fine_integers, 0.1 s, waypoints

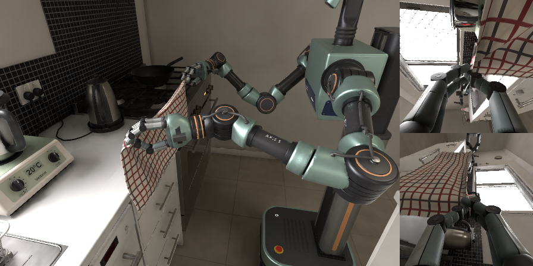R 629 44 1131, 39 91 -12, 5 11 99, 0, tips 0 -2 144, 12 -2 146, -12 5 147. L 629 548 1132, 93 36 -10, -9 -4 -100, 0, tips 0 4 145, 12 -1 147, -12 -1 146. Camera 345 1008 1432, 20 -85 -49, -97 -22 -2
62915,4423,113077,4370,21249,18840,0,0,-189,14409,1151,-174,14585,-1151,479,14710,62932,54791,113216,-14448,9836,-8936,0,0,376,14468,1152,-120,14709,-1151,-62,14604

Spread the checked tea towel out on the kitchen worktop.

66064,4106,109077,4329,21171,18886,2,0,2676,12371,1152,-2370,13179,-1151,-2116,13232,65865,55449,109216,-14407,9779,-8932,0,0,-2579,12393,1152,2408,13086,-1152,2257,13120
